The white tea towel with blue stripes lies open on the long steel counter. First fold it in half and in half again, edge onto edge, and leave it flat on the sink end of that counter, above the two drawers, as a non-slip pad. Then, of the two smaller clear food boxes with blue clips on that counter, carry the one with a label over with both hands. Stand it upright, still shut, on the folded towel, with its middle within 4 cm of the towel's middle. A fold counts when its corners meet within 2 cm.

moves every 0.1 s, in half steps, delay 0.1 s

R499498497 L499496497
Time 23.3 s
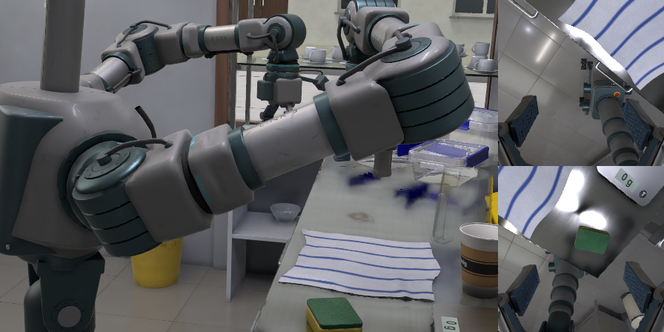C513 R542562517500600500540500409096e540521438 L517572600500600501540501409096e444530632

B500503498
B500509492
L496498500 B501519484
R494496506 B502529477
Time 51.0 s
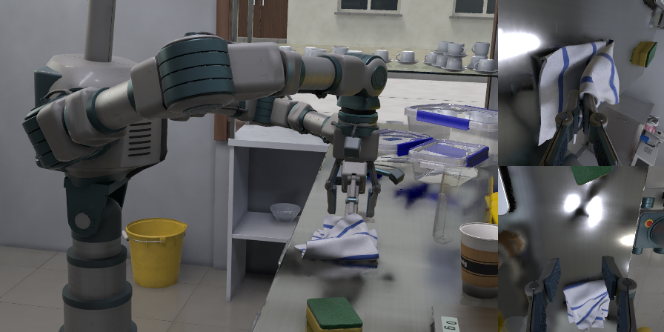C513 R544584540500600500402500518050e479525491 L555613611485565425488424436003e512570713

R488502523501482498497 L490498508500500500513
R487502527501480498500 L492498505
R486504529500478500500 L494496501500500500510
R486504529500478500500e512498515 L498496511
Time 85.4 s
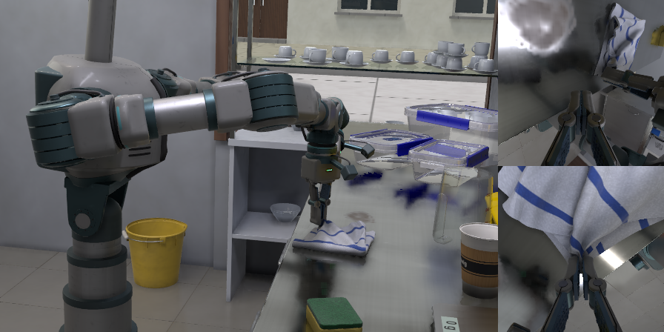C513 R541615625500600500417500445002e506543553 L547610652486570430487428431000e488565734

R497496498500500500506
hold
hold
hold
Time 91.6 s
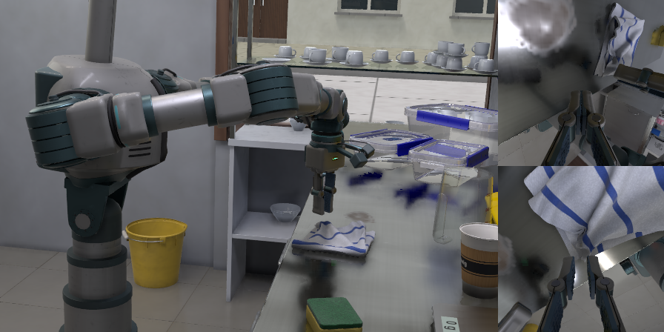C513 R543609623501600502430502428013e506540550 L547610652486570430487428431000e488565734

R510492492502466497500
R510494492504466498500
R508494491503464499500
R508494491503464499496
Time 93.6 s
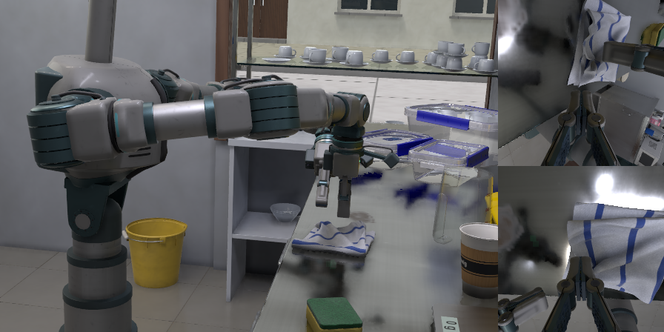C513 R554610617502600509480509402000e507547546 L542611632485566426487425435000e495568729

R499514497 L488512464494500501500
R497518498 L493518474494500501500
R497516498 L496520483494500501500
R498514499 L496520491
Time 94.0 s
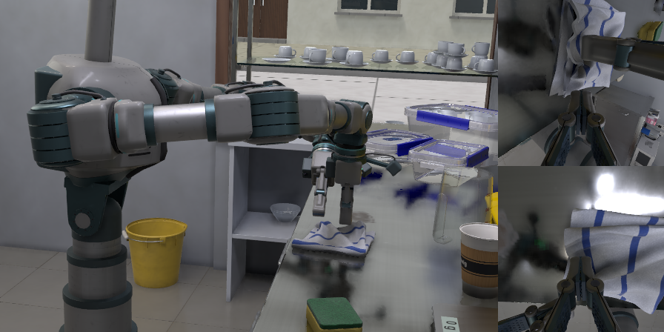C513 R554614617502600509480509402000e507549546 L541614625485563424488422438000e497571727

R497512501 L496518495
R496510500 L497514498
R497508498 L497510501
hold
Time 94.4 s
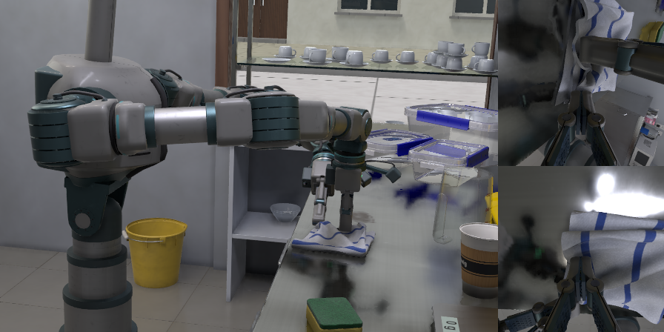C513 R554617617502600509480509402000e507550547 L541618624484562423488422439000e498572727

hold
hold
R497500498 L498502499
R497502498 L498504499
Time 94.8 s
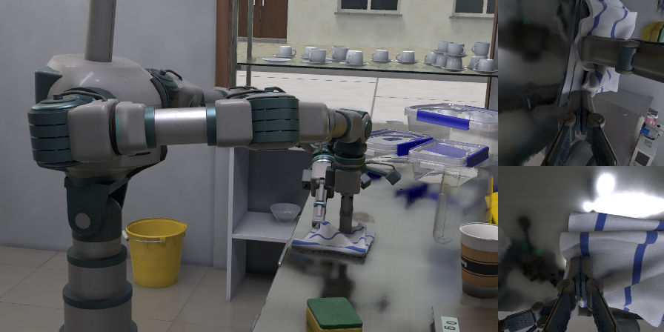C513 R554618617502600509480509402000e507551547 L541619625484562423488422439000e498573727

L497504498
hold
L498502499
hold
R498498499
R504498498
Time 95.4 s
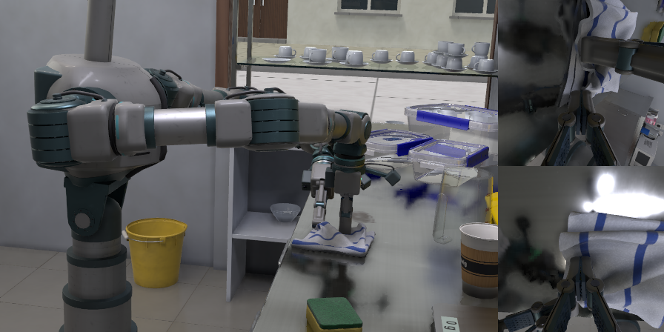C513 R554618617502600509480509402000e507551547 L541620625485562423488421439000e498573727

R508498498
R515498498
R520498498
R521498497
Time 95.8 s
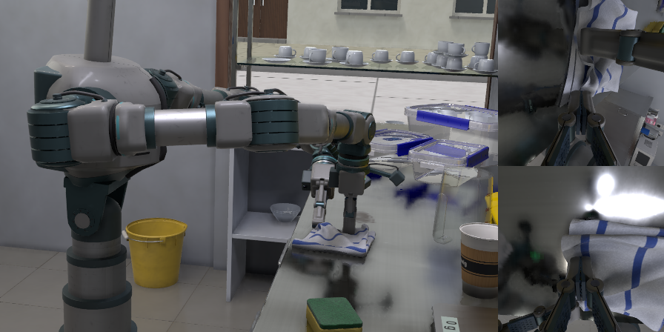C513 R557618617502600509480509402000e507552548 L541620625485562423488421439000e498573727

R521498497
R519498496
R519498496
R517498496
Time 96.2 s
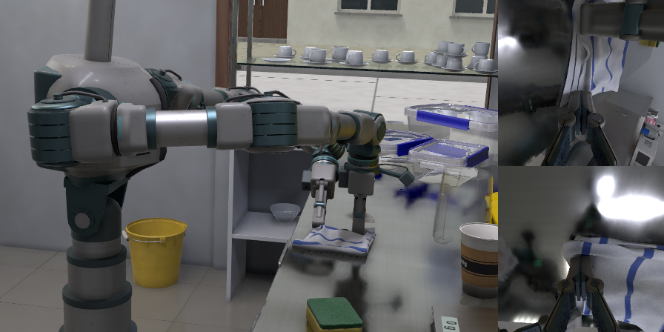C513 R562618616502600509480509402000e507553552 L541620625485562423488421439000e498573727

R512498496
R507498497
hold
hold
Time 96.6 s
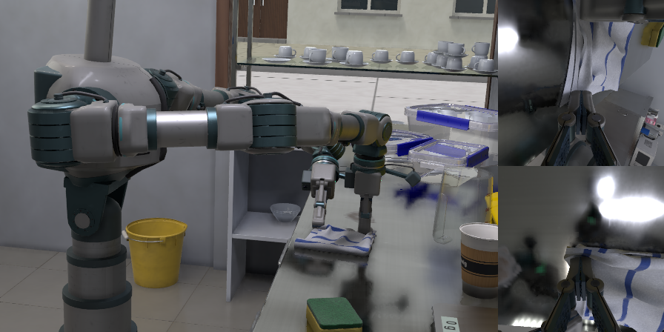C513 R564618616502600509480509402000e507554554 L541620625485562423488421439000e498573727

hold
R498484499
R496472495
R491468480
R484472461
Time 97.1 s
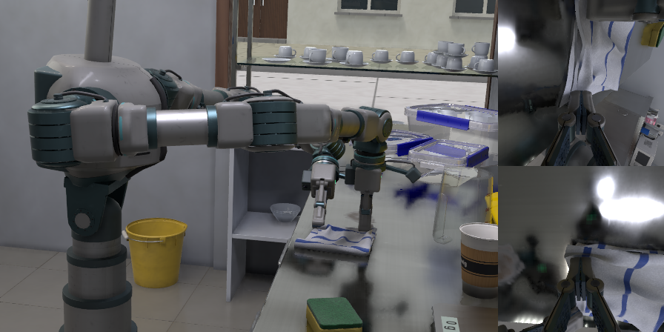C513 R564615616502600509480509402000e507552553 L541620625485562423488421439000e497573727

R477480440
R470492424
R468496416e489486413
R467498417e487488420
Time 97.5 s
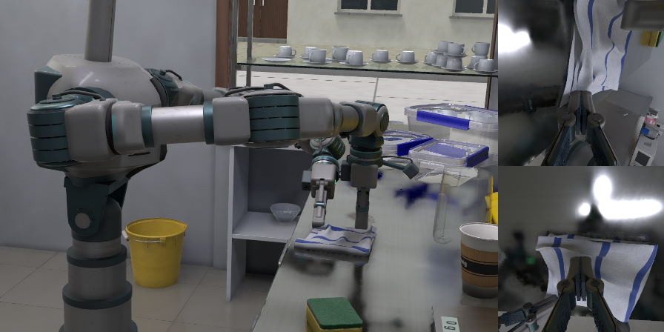C513 R559612602503600509480509402000e506547533 L541620625485562423488421439000e497573727

R473508438e489500443
R484520461e496508473
R491526480
R497524493
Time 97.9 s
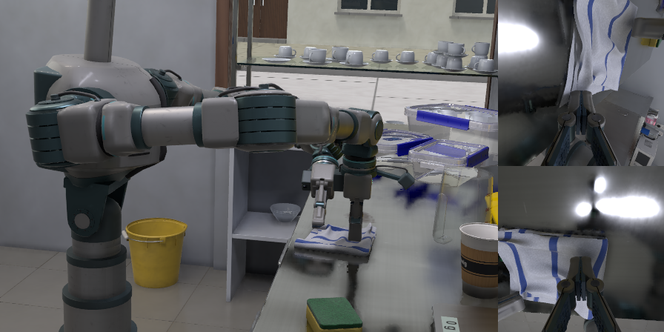C513 R555615591502600509480509402000e504547524 L541620624485562423488421439000e497573727

R498518499
R498510499
R497504498
hold
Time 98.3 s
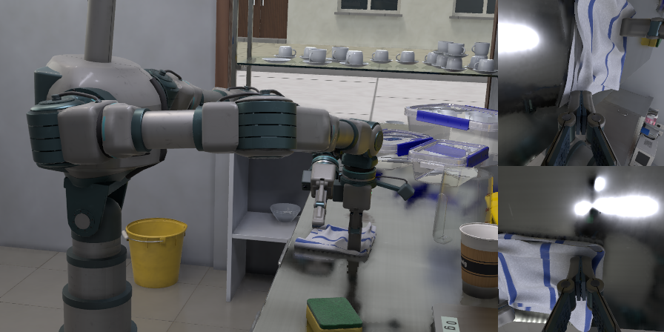C513 R555618591502600509480509402000e504549524 L541620625485562423488421439000e497573727

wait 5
R498502499 L498500499
hold
L501500503
L502500508
L504500509
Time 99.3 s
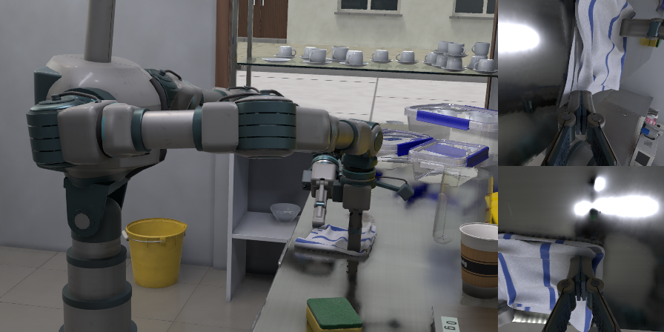C513 R555618591502600509480509402000e504549524 L541620625485562423488421439000e497573727

L502500508
L500500507
L500500507
hold
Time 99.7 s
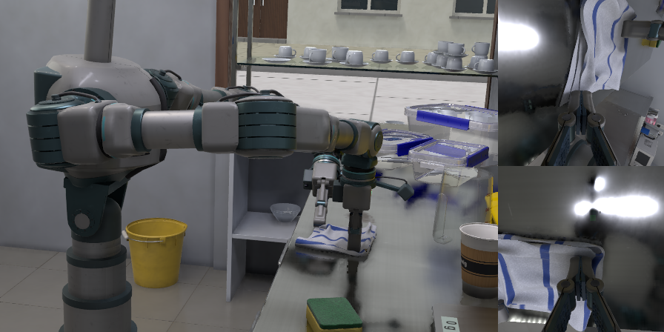C513 R555618591502600509480509402000e504549524 L542620627485562423488421439000e497573727

hold
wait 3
R499502497
R504502500 L498502499
R508502503
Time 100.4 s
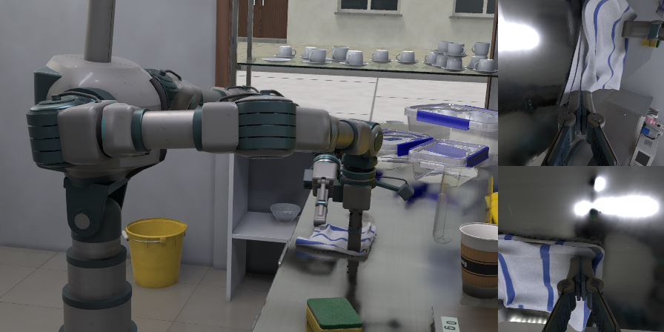C513 R555618591502600509480509402000e505549524 L542620627485562423488421439000e497573727

R511502505
R514502504
R516502505
R514502504
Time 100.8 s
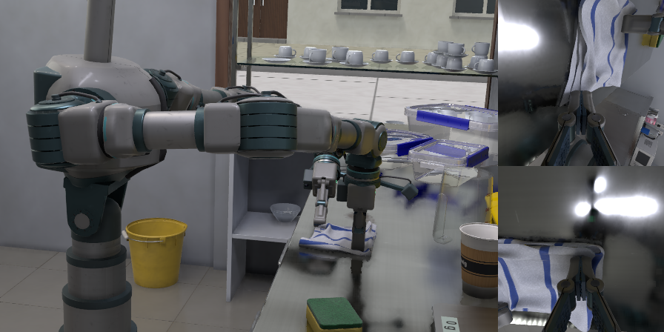C513 R558618592502600509480509402000e505550527 L542620627485562423488421439000e497573727

R511502505
R510502504 L498500499
L498492499
L500484500
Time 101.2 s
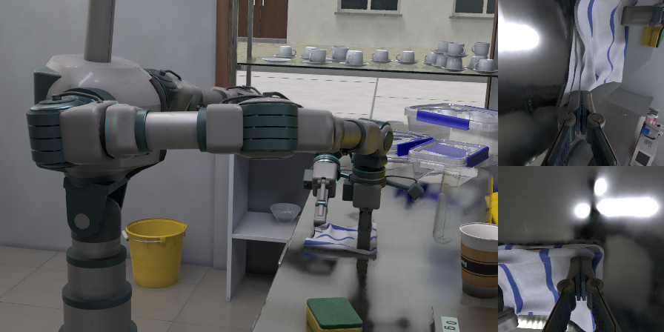C513 R560618593502600509480509402000e506550530 L542620627485562423488421439000e497573727

L503468502508500498500
L507458504519500496500
L510452506528500494500
L513450509530500493500e527466484
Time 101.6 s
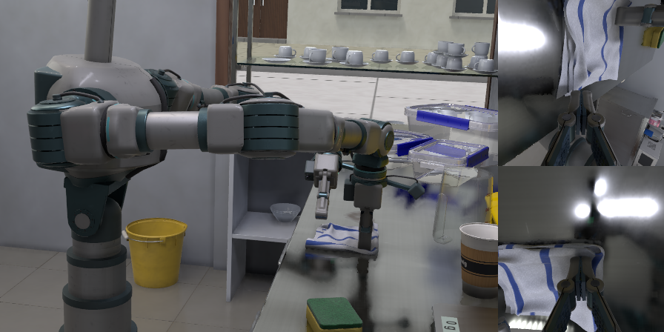C513 R561618593502600508480509402000e506550530 L543613628486569429487428432000e499568727

L512454510529500495500
L511464509524500496500
L507478504514500497500
hold
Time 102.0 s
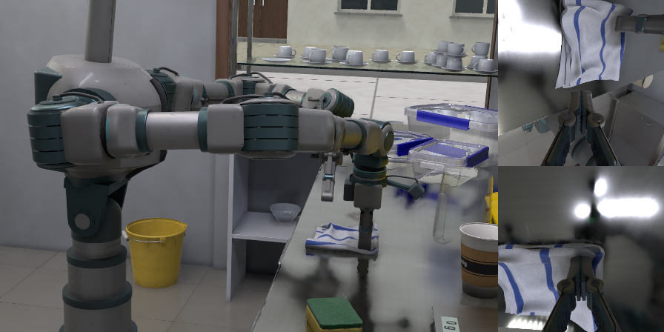C513 R561618593502600508480509402000e506550530 L546605630489581442485441421000e502564724

hold
hold
R498490499
R496476500 L498498496
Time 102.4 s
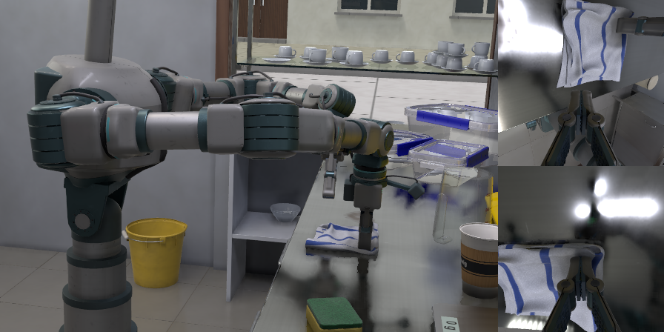C513 R561618593502600508480509402000e506550530 L546604631489582444484443419000e503563724

R486468510503500499500 L497502493497500501500
R472468525506500499500 L495504490492500502500
R454478542508500498500 L491508485486500503500
R444488554511500498500 L491514480482500503500
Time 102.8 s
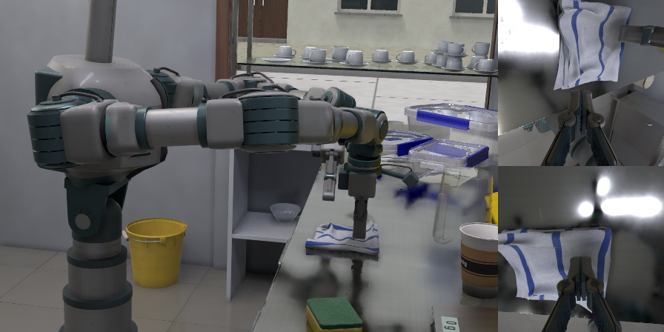C513 R556612598503599512480512403000e505547528 L546606629488579439485438423000e502565724

R440494561511500498500 L492516479479500503500
R441496559511500498500 L495516478478500505500
R454506542510500499500 L493518477479500503500
R471518524 L493522477482500503500
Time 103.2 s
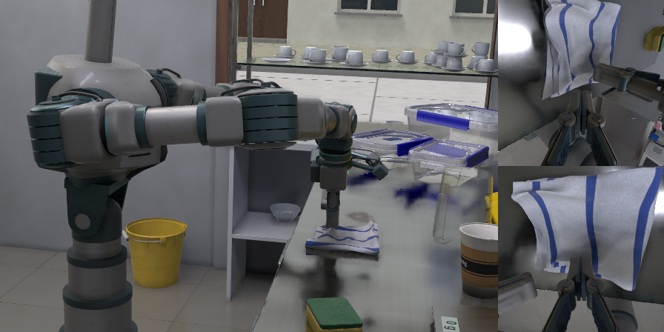C513 R545612610505598519480519404000e505546529 L545610625486569429487428432000e501568725

R486526510 L493520481486498503500
R494524501e504514509 L496516488492498502500
R497516498e501508503 L497510493496500500500
R497508498 L498504496
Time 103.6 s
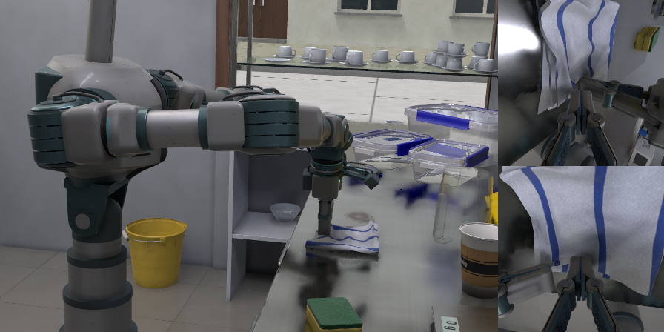C513 R543618612504598520480521404000e506549530 L544615621485562423488422439000e501572724

R497504498 L497500498
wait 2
L498498499
hold
L498506499
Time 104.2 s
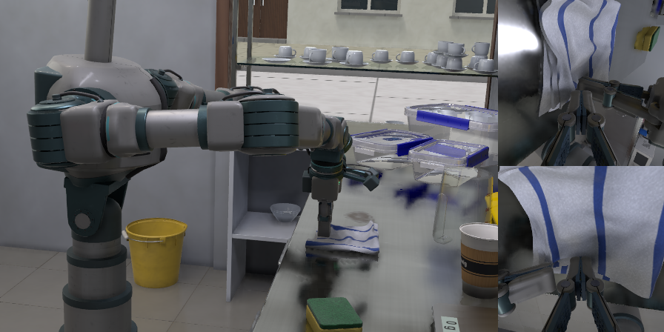C513 R543618612505598520480521404000e506549530 L544615621485562423488422439000e501573724

L498514499
L499516502
L500512504
L500508507
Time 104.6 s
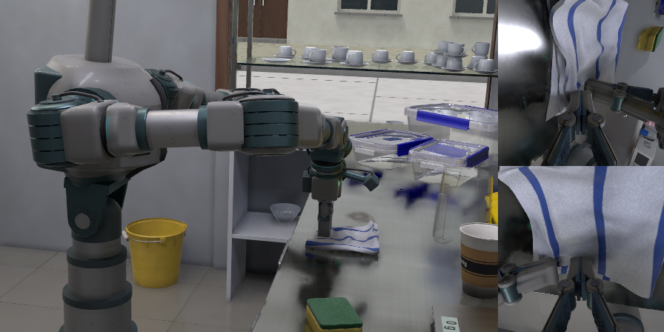C513 R543618612505598520480521404000e506549530 L544619622485562423488422439000e500574724

L499506509
L501502510
L501502513
L501502513
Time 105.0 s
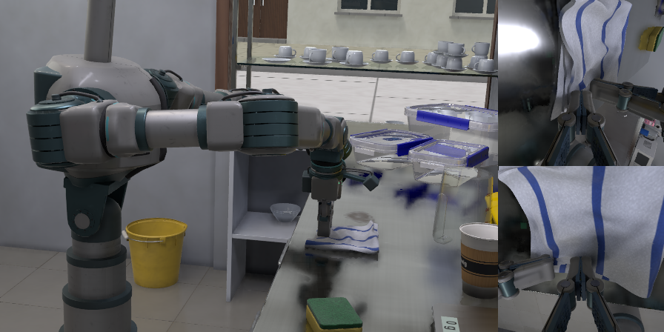C513 R543618612505598520480521404000e506549530 L545619624485562423488421440000e500574725

L501502513
R498502499500500500500
hold
hold
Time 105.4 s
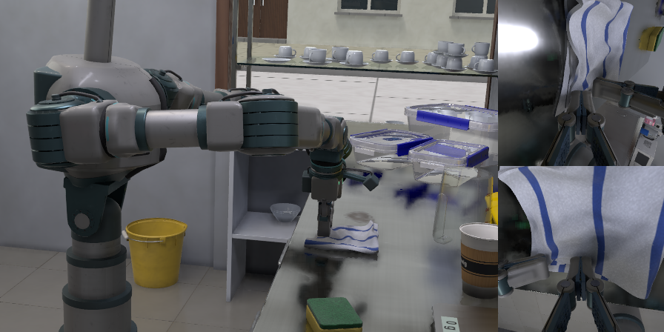C513 R543618612505598521481521404000e506549530 L545619625485561423488421440000e499574725

L498492503
L500478507504500500500
L505460518514500497500
L509446527525500494500
L509444530528500494500e511460498
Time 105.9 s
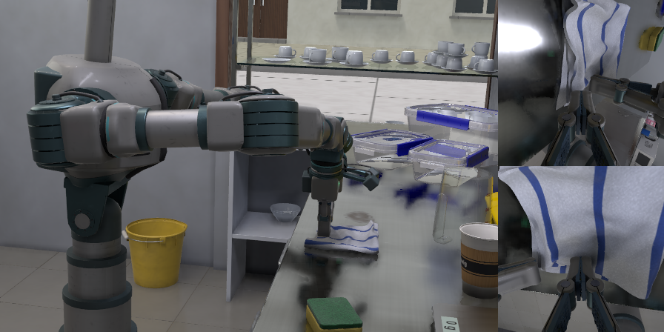C513 R543618612505598520480521404000e506549530 L546614628486567427487426434000e499570726

L510452525524500496500
L505470515515500498500
hold
hold
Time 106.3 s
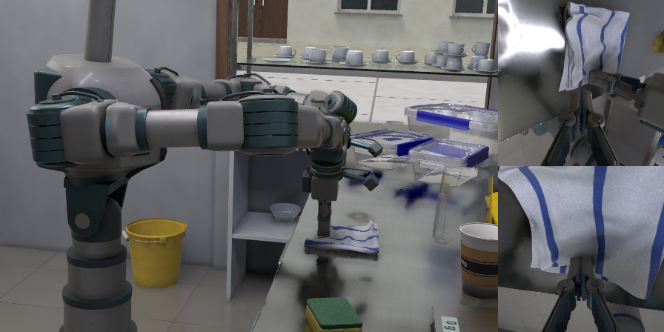C513 R543618612505598520480521404000e506549530 L548606633488577437485436424000e500565726

hold
hold
L507508478492500502500
L516518456483500504500
L524526440478500505500
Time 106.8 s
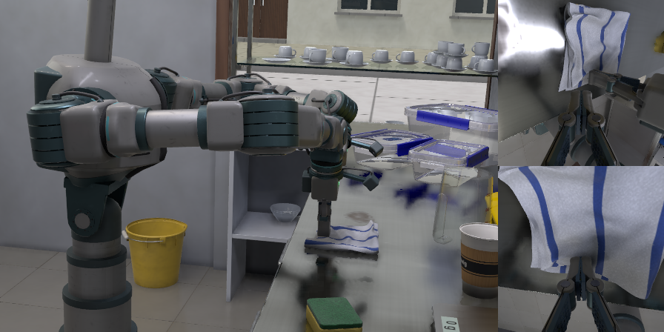C513 R543618612505598520480521404000e506549530 L549607630487574434486433427000e502567724

R498502496 L526528436476500504500
L521534449480500502500
L512536467487498501500
L504532483493498500500
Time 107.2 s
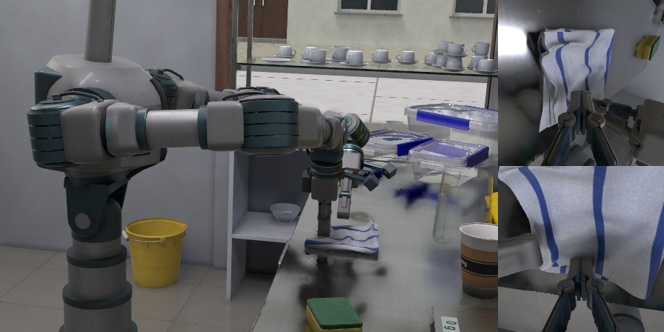C513 R543618612505598521481521404000e506549530 L554615619484563424488423438000e507575717

R497500498 L500524496
R497492498497500501500 L498514499
R498482499493500503500 L498506499
R501480510488500504500
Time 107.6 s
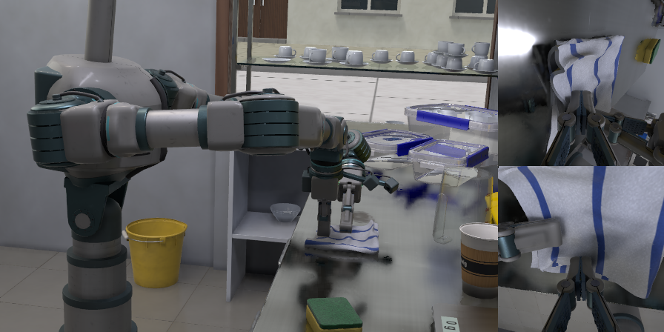C513 R543618612505598520480520404000e506548530 L555620618485562423488421440000e507577717

R503484518483500504500
R503496518485500502500
R502506511488500500500
R500512504
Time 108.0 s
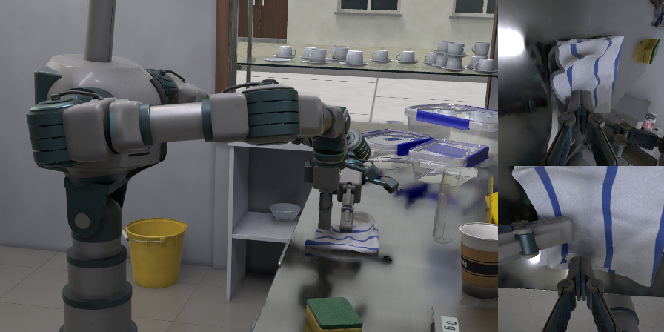C513 R543616616502600509480509402000e507546540 L555620618485561423488421440000e507577717

R498512499
R496508500500500500500
R490502501
R486498503
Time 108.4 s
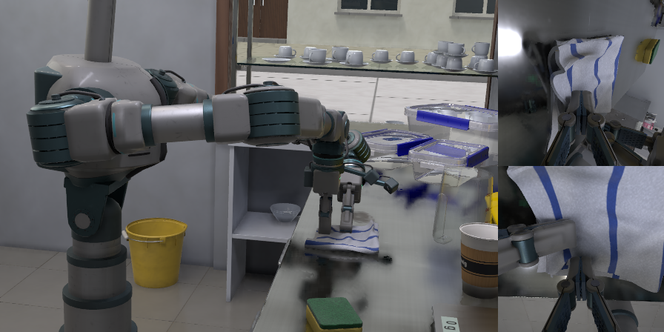C513 R543618616502600507480507402000e507547541 L555620618485561423488421440000e507577717

R485498502
R485498502
R488498500
R493498500
